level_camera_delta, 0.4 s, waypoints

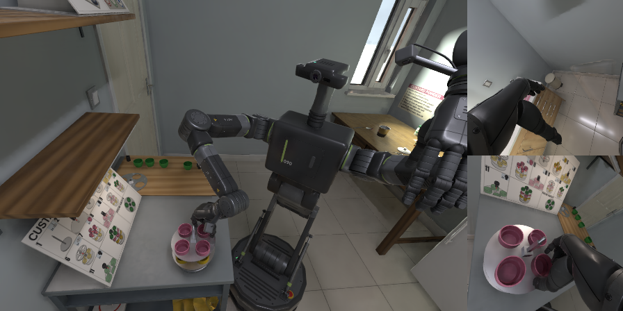R -52 672 495, 0 100 0, -84 0 54, 40, tips 15 9 124, 15 84 125, 6 44 74, -10 40 66, -22 39 60. L 318 204 272, 0 100 0, 56 0 83, 96, tips 15 12 123, 21 -106 124, 4 -106 125, -13 -107 122, -28 -104 102. Base. Camera 783, 5 56 83, 100 -9 0

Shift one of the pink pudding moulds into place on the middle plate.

R500500502500500500501t500499500i500500500m500500500r500500500l500500500 L500500500 B500500500
